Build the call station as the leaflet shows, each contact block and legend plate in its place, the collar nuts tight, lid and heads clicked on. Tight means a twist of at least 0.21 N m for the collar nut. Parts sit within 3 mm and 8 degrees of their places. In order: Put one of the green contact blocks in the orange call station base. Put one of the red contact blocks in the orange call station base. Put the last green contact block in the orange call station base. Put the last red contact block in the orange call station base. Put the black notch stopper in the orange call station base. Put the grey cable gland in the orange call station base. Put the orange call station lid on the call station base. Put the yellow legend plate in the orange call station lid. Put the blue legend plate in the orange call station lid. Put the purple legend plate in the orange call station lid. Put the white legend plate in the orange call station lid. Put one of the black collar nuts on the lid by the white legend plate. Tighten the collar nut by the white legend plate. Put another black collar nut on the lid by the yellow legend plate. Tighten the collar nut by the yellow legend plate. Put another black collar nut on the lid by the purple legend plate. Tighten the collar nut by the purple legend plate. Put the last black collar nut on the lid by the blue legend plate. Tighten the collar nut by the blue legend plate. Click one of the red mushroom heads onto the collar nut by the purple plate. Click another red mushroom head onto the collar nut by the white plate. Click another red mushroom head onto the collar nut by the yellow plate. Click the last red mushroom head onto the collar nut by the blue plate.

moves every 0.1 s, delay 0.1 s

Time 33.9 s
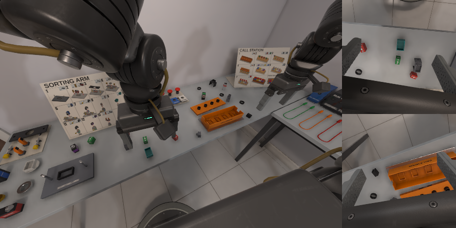C545 R605583344500600500404500472110e630498288 L489574300500600500404500473110e428486285

hold
R500498500 L500498500
R500493500e500493500 L500493500e500493500
R500486500e500486500 L500487500e500486500
R500480499e500481500 L500481499e500481500
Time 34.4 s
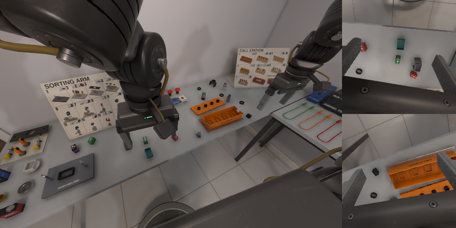C545 R605582344500600500404500472110e630498288 L489574300500600500404500473110e428487285

R499476499e499478499 L499475499e499478498
R499474500e498476499 L499473500e499477497
R500476500e499477499 L500476500e500478498
R500480500e500480500 L500480500e500480501
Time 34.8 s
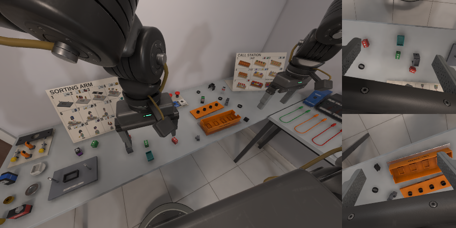C545 R605581344500600500404500472110e630498288 L488572300500600500404500473110e428486284

R500480500e501480500 L500481500e500480501
R500479500e500479500 L500479500e500479500
R500479500e500480500 L500480500e500479500
R500479500e500480500 L500479499e500479500
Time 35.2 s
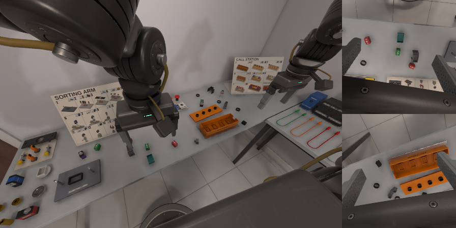C545 R605581344500600500404500472110e630497287 L488572299500600500404500473110e428485284

R500479500e500479500 L499479500e500479500
R500480500e500479500 L499480500e500479501
R500478500e500478500 L500478500e500478500
R499479500e500479500 L500479500e500479501
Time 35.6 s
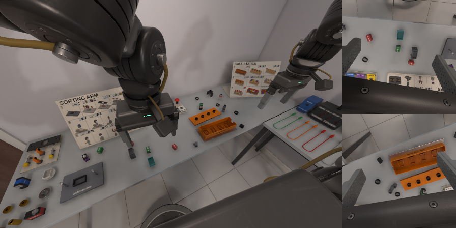C545 R606581344500600500404500472110e630497287 L488572300500600500404500473110e428485284

R499479500e500479500 L500479500e500479500
R500481499e501481501 L500482499e500480501
R500485500e502482502 L500485499e501481503
R500491500e502489502 L500491500e500488503
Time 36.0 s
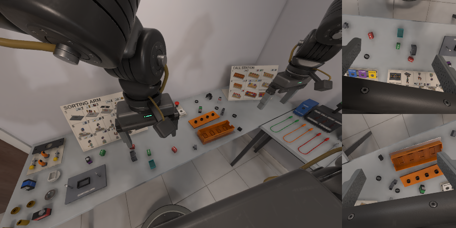C545 R606581344500600500404500472110e630498288 L489573299500600500404500472110e428486284

hold
hold
hold
hold
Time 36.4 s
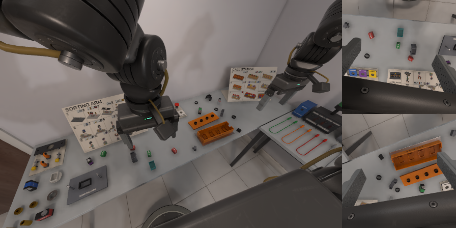C545 R605583344500600500404500472110e630498288 L489574299500600500404500473110e428486285

hold
L490506501500497500500
L480513503500494500500
L468519506500491500500
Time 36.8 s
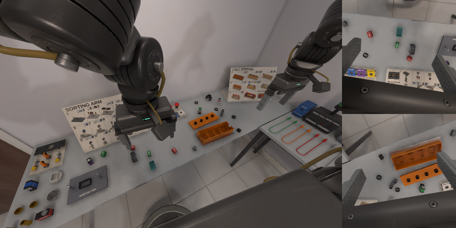C545 R605583344500600500404500472110e630498288 L486576300500600500405500470110e427487286

L461523507500488500500
L456527507500486500500
L455528507500486500500
L455528507500487500500
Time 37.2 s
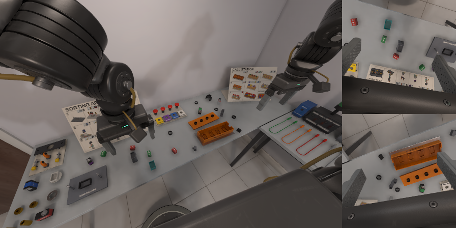C545 R605583344500600500404500472110e630498288 L473584303500600500410500456110e414493289

L455528507500486500500
L454529508500486501500e465520498
L454529508500486501500e466520496
L455528507501486500500e466522494
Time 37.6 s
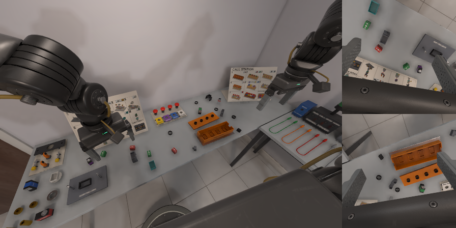C545 R605582344500600500404500472110e630498288 L451598307500600499422500437110e398502289

L455528507501486500500
L455528507500486500500
L454529508500486501500
L454529508500486501500
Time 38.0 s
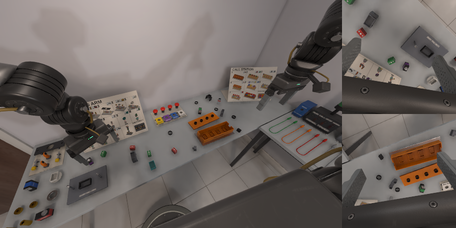C545 R605582344500600500404500472110e630498288 L433610310501600500437500423110e384512287

L455529508500486500500
L454528508501486500500
L455528508501486501500e476520485
L455528507500486501500
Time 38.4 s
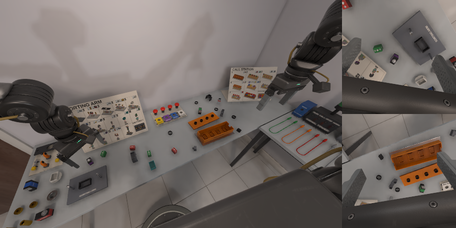C545 R605583344500600500404500472110e630498288 L414622314501600500454500411110e371524282

L456528508500487500500
L458527508500487500500
L461525507501488501500
L468519505501490501500
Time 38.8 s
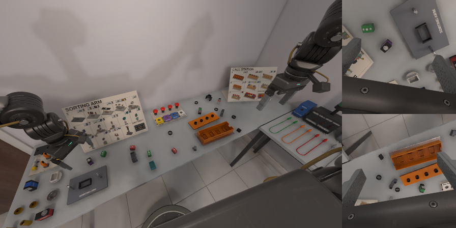C545 R605583344500600500404500472110e630498288 L396634317501600499471499404110e363533276

L477513504501493500500
L488507502500496500500
hold
hold
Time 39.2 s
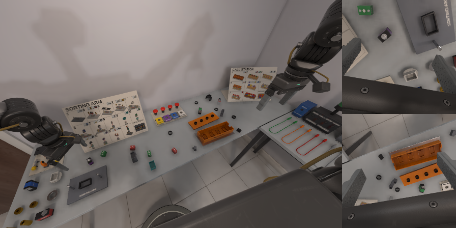C545 R605582344500600500404500472110e631498288 L387639318500600500480500402110e360538274

hold
hold
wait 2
R501502500
R503504499500501502500
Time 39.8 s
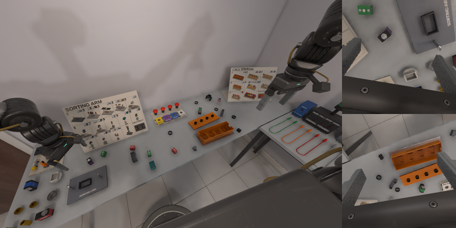C545 R605582344500600500404500472110e630498288 L387639318500600500480500402110e360538274

R504507499500502503500
R506509499500502505500
R507513498501503506500
R507516498501503507500
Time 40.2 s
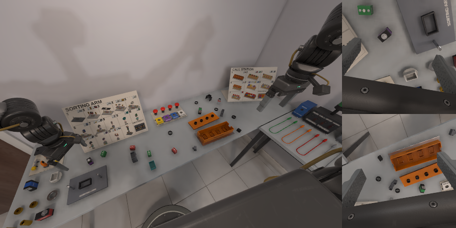C545 R607585343496600500403496474110e634501287 L387639318500600500480500402110e360538274

R507520498500503508500
R505525498499503509500
R502530498499503510500
R498533499499503511500
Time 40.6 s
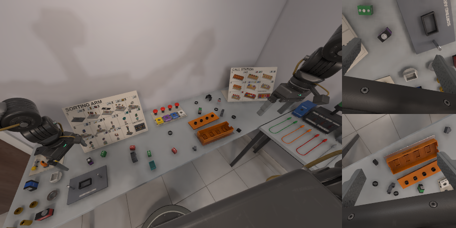C545 R610593343484599501403485479110e642512284 L387639318500600500480500402110e360538274

R493537499499502512500e519548500
R486540499499501513500e517554502
R479542501499499513500e513558506
R471544502498497514500e508560511
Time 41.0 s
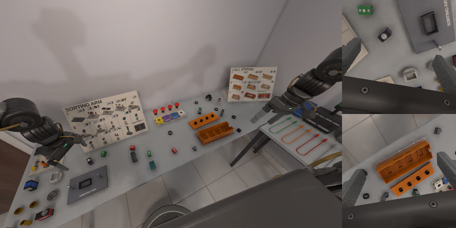C545 R607608342467595500407468482110e649531284 L387639318500600500480500402110e360538274

R461545503498496514500e501560517
R452544504498494513500e494559522
R444541505498492513500e487559528
R436539503498490513500e480558533
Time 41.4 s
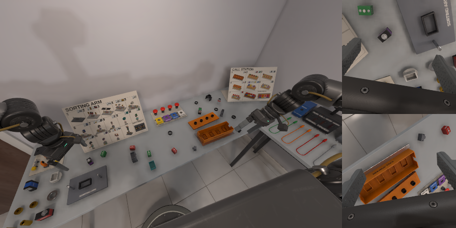C545 R592627344450586495416450478110e650556291 L387639318500600500480500402110e360538274

R428534504499487512500e472551538
R422529502500485510500e465546541
R419522499501483509500e458539544
R416517496502481507500e450534546
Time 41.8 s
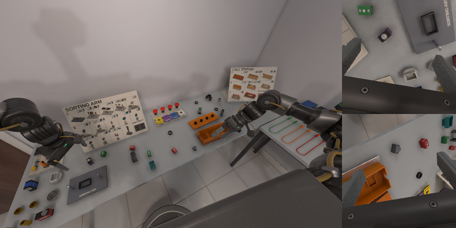C545 R567640345438577485430437467110e639578306 L387639318500600500480500402110e360538274

R415512493503480506500e444525548
R418507490505479504500e440516546
R421503488507477502500e436506545
R428500486508477500500e433497542
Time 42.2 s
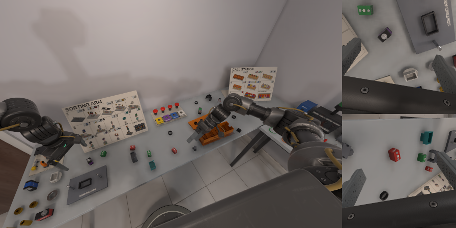C545 R528648343438572468451432445110e617590326 L387639318500600500480500402110e360538274

R433499485509477499500e431490538
R440498484511477498500e432484532
R447497485513478496500e432478527
R454497486514478495500e434473521
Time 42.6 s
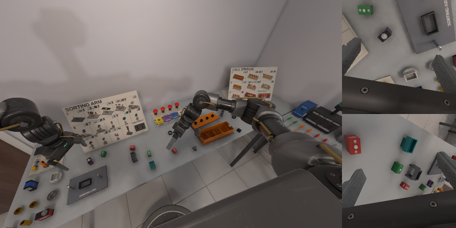C545 R499648338452577458473441424110e588586342 L387639318500600500480500402110e360538274

R461497489514479494500e435470516
R467497492515480494500e440469510
R472497495515482494500e444468505
R477497498515483493500e448466500
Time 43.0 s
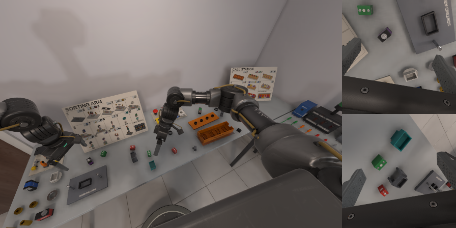C545 R482646333471588463495460408110e562574350 L387639318500600500480500402110e360538274

R481497501515484493500e450466497
R485497503515486494500e455469496
R488496505514488494500e462472493
R490495506513489494500e465476492
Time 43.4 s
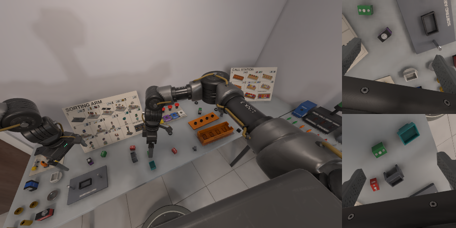C545 R474646333487597478514480403110e541561349 L387639318500600500480500402110e360538274

R492495507511490495500e471478491
R494496507510492496500e477482492
R495496506508494496500e480484492
R496497505507495497500
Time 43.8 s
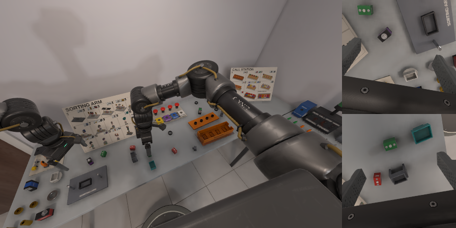C545 R470644336497600493527494404110e529553346 L387639318500600500480500402110e360538274

R498498503505496498500
R499498502
hold
hold
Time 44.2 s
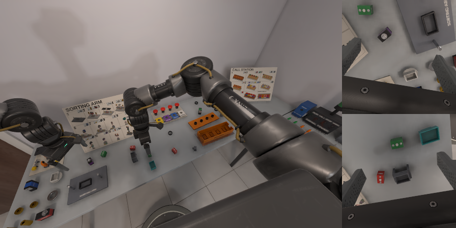C545 R469643338500600500532500405110e524549344 L388639318500600500480500402110e360538274

hold
R500502500500500500460
R500511500500500500460
R500522501500500500460
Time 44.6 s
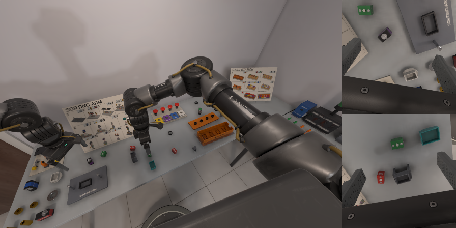C545 R469644338500600500532500405110e524550344 L387639318500600500480500402110e360538274

R499530501500500500460
R499535501500500500460
R499536501
R499535501e495524496
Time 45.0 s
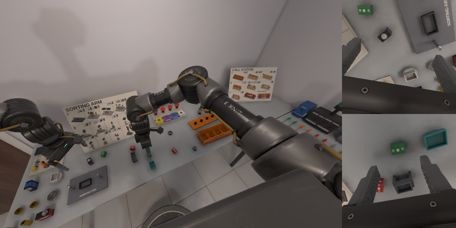C545 R469655338500600500532500405056e522558343 L387639318500600500480500402110e360538274

R500535501e494522495
R500533501
R500528500
R500521500
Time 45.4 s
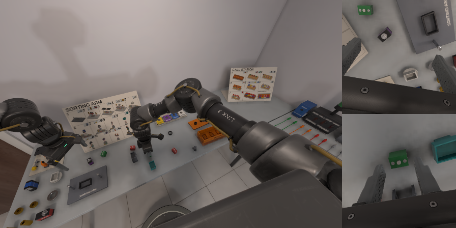C545 R468670339500600500532499405044e520568341 L387639318500600500480500402110e360538274

R500511500
hold
hold
hold
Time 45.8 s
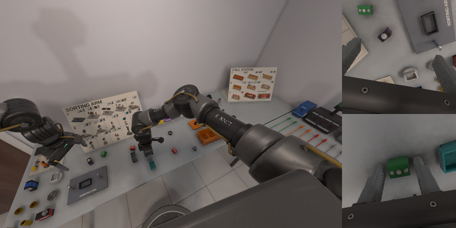C545 R468675339500600500532500405044e519572340 L387639318500600500480500402110e360538274

R500500500500501500460
R500500500500501500460
R500500500500500500460
hold
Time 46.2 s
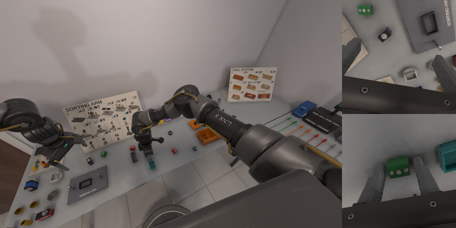C545 R468675339500600500531500405036e519572340 L387639318500600500480500402110e360538274

R500500500500500500470
hold
R500497500
R500487500
R501474500
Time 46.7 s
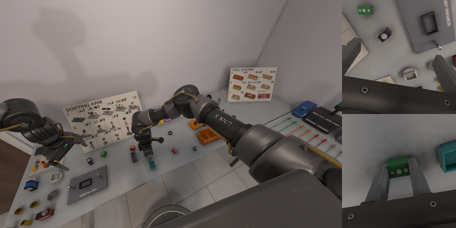C545 R468675339500600500531500405029e519572340 L387639318500600500480500402110e360538274

R503461501
R509453503500500500500e513465511
R524461508e526467514
R540473514
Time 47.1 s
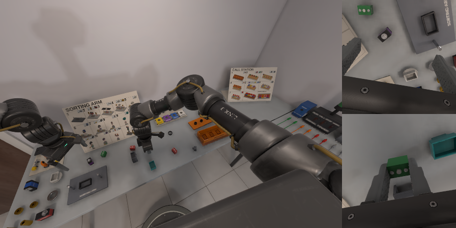C545 R469663339500600500531500405029e523562343 L387639318500600500480500402110e360538274

R550487518
R555496520499499500500
R556500520
R555500520e552494508
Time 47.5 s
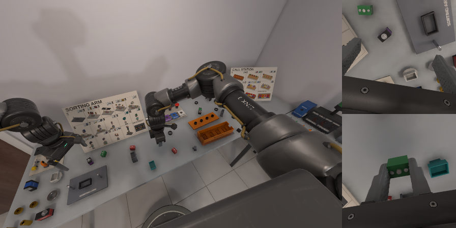C545 R488653346500600500532500405029e542555350 L387639318500600500480500402110e360538274

R555500519e551491505
R555500519501499500500
R555500519
R554500520
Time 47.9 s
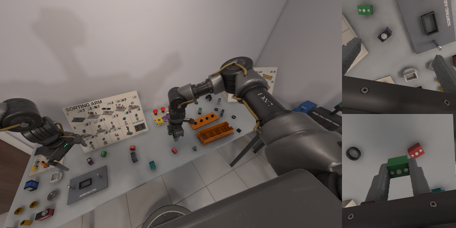C545 R512653354500600500533500406029e564552352 L387639318500600500480500402110e360538274

R555500520
R555500520
R555500519500499499500e544495489
R555500519e540494488 Le501497500
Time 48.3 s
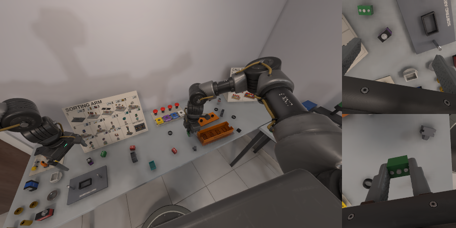C545 R534653361499600500533501406029e585551349 L387639318500600500480500402110e360538274

R554500520e538495487
R554499520500500500500e539501485
R555501519e539509483
R555500520e533505484
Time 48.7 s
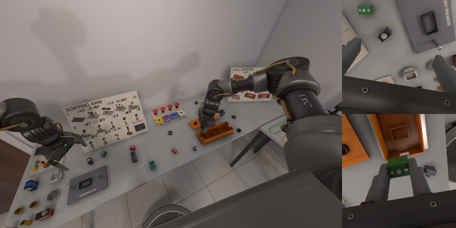C545 R557653369500600500534500406029e601550343 L387639318500600500480500402110e360537274

R554500519
R554499520501499500500
R554501519e521506487
R552501519e517506490
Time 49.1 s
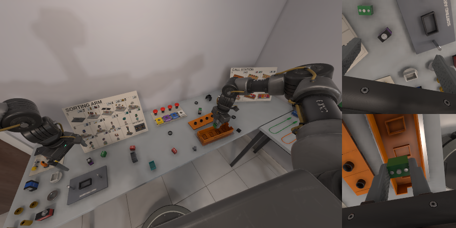C545 R580654377499600500535500406029e613552336 L387639318500600500480500402110e360537274

R545505516e509507494
R534509512
R520513507
R508514503
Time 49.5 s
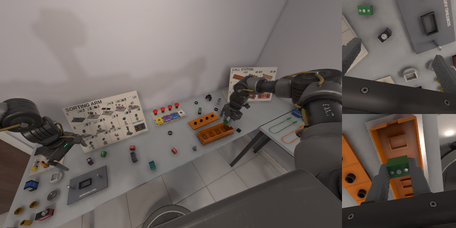C545 R599656383499600500535501406029e617555333 L387639318500600500480500402110e360537274

R502510501
hold
hold
hold
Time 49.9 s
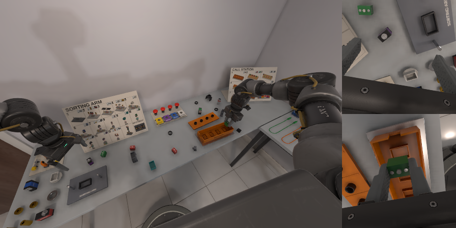C545 R601660384500600501535501406029e617557334 L387639318500600500480500402110e360537274

hold
R499507499499499500500
R499514498499498500500
R499518498
R500516500
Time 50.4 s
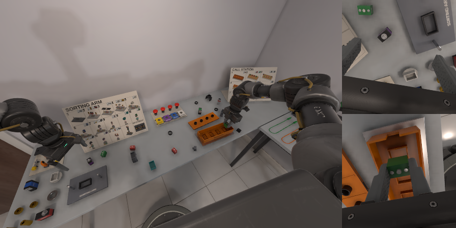C545 R601663384500600499536500407029e616559335 L387639318500600500480500402110e360537274

R500514500
R499510500
R500506500
hold
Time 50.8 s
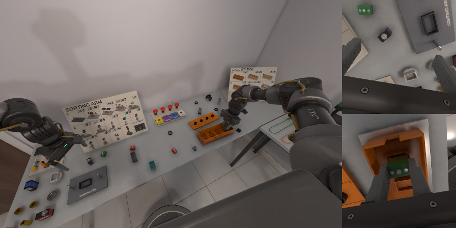C545 R601668384500600500537500407029e614563335 L387639318500600500480500402110e360537274

R500500499
hold
hold
hold
R500501500
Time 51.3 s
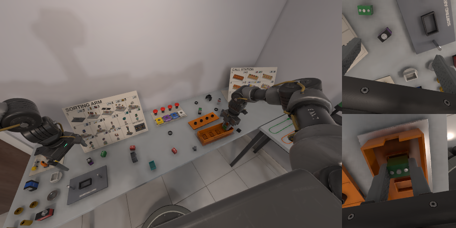C545 R601669384500600500537500407029e614563335 L387639318500600500480500402110e360537274

R500501500500501499500
R500502500
R499502500
R500503500
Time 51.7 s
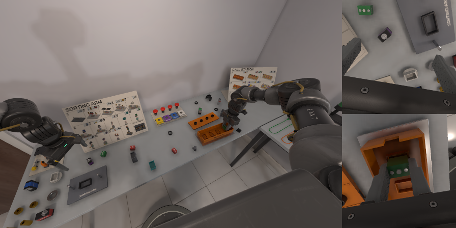C545 R601670384501600500536500407029e614563336 L387639318500600500480500402110e360537274

R500504500
R500504500
R500500500
hold
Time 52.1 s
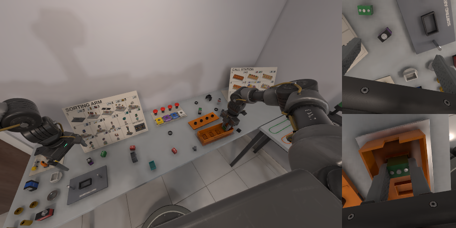C545 R601671384501600500536500407029e613564336 L387639318500600500480500402110e360537274

hold
hold
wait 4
R500500500500500501500
hold
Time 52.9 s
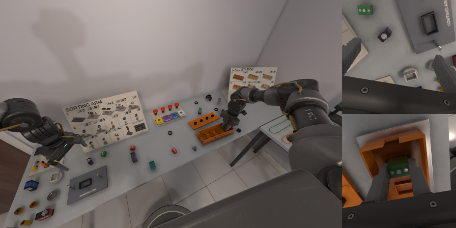C545 R601671384500600500536500407029e613564336 L387639318500600500480500402110e360537274

R499500500
R499501500
R499503500
R500505500
